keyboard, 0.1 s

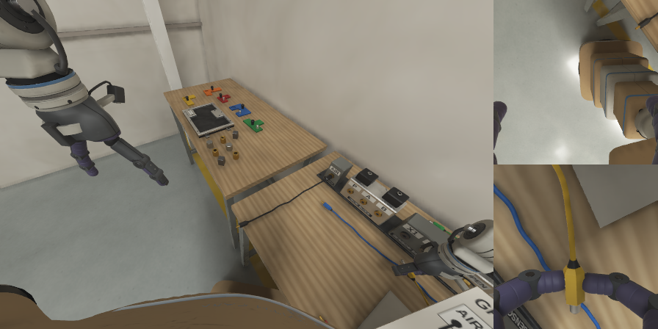R 442 543 94, 0 100 0, -100 0 -3, 10, tips 0 -15 130, 0 12 128. L -234 244 202, 0 100 0, 99 0 -15, 126, tips 0 75 146, 0 -74 147. Base. Camera 1451, 0 73 68, 100 0 0

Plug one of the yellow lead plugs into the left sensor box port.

R> d1 r3 w5 e6 x10
